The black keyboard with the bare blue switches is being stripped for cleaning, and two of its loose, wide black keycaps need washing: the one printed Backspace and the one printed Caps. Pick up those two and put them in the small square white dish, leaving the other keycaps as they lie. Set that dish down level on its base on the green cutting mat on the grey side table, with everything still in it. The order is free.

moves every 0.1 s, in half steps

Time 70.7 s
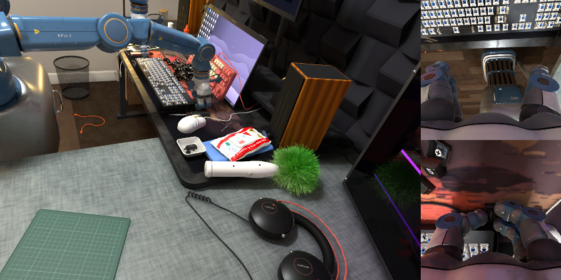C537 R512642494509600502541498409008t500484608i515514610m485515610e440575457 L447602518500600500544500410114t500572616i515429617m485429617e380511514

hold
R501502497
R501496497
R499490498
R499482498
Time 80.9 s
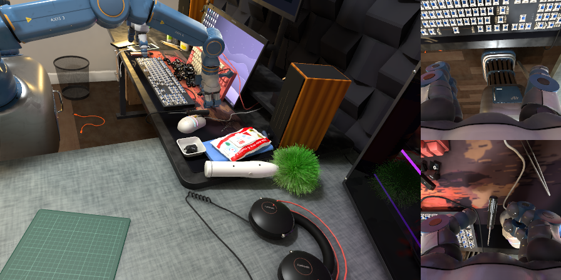C537 R518627478508599514533511406046t500465609i515533611m484533611e441555451 L448602518500600500544499410114t500572616i515429617m485429617e380511514

R484474416493496504500t500482507i500518507m500519507
R484482407493496504500t500482505i500518505m500520505
R483492405493494504500i500513502
R481498402491494505500t500490501i500510501
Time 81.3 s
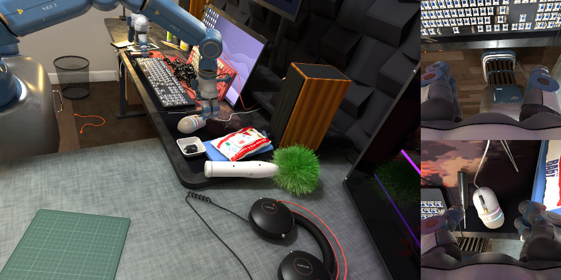C537 R514624457505599510536507407083t500446615i515552617m484553617e439543446 L448602518500600500544500410114t500572616i515429617m485429617e380511514

R481498402491494505500
R481500402491494505500i500503500
R480502405491494505500
R482508413493494504500
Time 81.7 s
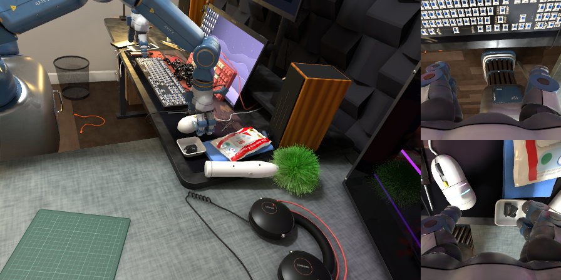C537 R510624436502600504541502409090t500442616i515556618m484555617e439536438 L448602518500600500544500410114t500572616i515429617m485429617e380511514

R485516422493496504500
R487516439495496503500
R490512458
R494508476498500501500
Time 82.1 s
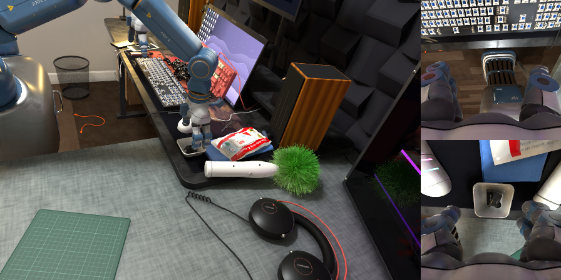C537 R507627424500600501543501410091t500442616i515556618m484555617e440535433 L447602518500600500544500410114t500572616i515429617m485429617e380511514

R498504492498500501500
R499500498
hold
hold
hold
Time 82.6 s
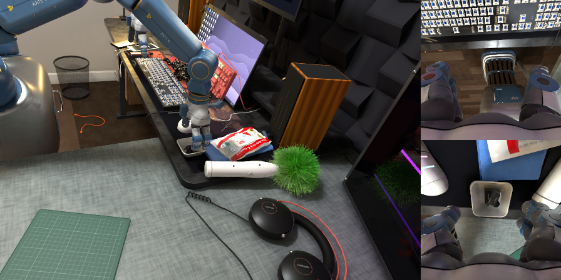C537 R507628423500600500543500410091t500442616i515556618m484555617e441535433 L447602518500600500544500410114t500572616i515429617m485429617e380511514

R501516502
R501532502500498500500
R500536500
R500534500e509522509
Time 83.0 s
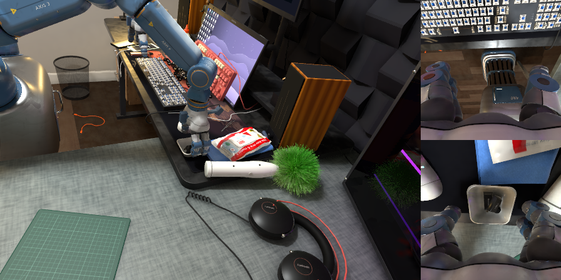C537 R507634424500600500544500410091t500442616i515556618m484555617e442538433 L448602518500600500544500410114t500572616i515429617m485429617e380511514

R500528500
R500522500
R500514500
R499508498
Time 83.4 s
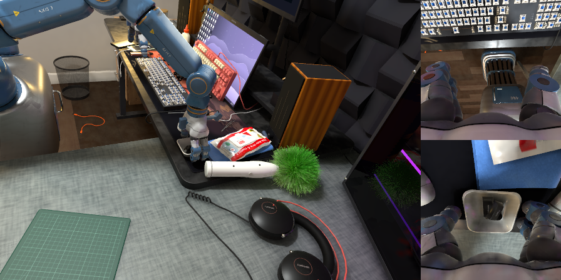C537 R508639424500600500543500410091t500442616i515556618m484555617e444542434 L448602518500600500544500410114t500572616i515429617m485429617e380511514

hold
hold
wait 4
R498498501
hold
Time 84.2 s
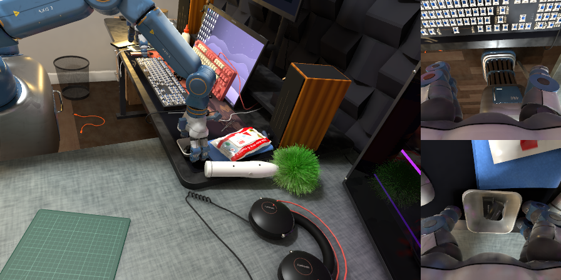C537 R507639424500600500543500410091t500442616i515556618m484555617e444542434 L448602518500600500544500410114t500572616i515429617m485429617e380511514

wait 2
Rt500505500i500496500m500494500
hold
Rt500505500i500495500m500494500
Rt500505500i500495500m500494500
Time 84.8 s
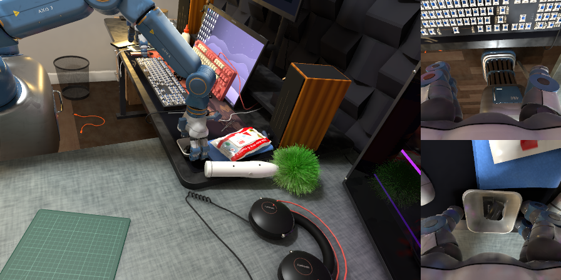C537 R507639424500600500543500410082t500446616i515553617m484550617e444542434 L448602518500600500544500410114t500572616i515429617m485429617e380511514

Rt500505500i500495500m500494499
Rt500505500i500495500m500494499
Rt500505499i500495499m500493497
Rt500501500i500495498m500499500
